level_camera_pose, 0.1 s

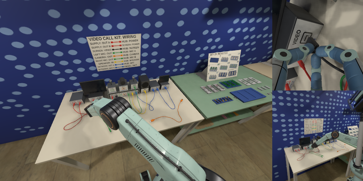R -352 688 550, -18 62 76, 7 78 -62, 4, tips 0 -16 148, 7 2 142, -7 1 141. Base. Head -14 44. Camera 731, 0 69 72, 100 0 0
R412672387482562576507578438004t500500500i500500500m500500500 B500500500 E500500

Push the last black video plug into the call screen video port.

R412672388481561577506579438000i490498494m511499495
